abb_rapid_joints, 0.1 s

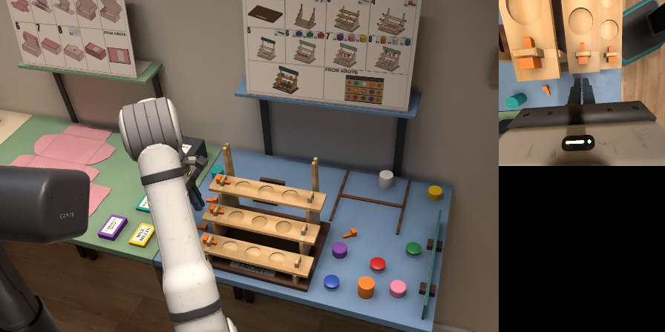R joints -12 33 101 -16 56 136, 564 52 118, -11 -26 -96, -92 40 0, 4. Torso joints 480. Base. Camera -417 -141 1090, 75 4 -66, -4 -99 -11
MoveAbsJ [-11.8,33.1,101.4,-16.0,56.2,135.6], vmax, fine, tool0;
g_MoveTo 4.0;
Set_torso [480.0];
Set_base [0.0,0.0,0.0];

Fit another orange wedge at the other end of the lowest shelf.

MoveAbsJ [-13.1,39.8,98.5,-20.4,56.1,139.8], vmax, fine, tool0;
g_MoveTo 27.0;
